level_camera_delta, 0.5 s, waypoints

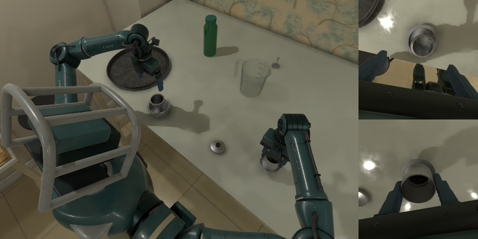R 266 728 339, 0 100 0, 74 0 -67, 54. L -171 630 654, 0 100 0, 75 0 -67, 110. Base. Camera 812, -7 81 58, 100 8 0

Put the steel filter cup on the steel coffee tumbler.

R483470514500500500492 L500500500500500500500
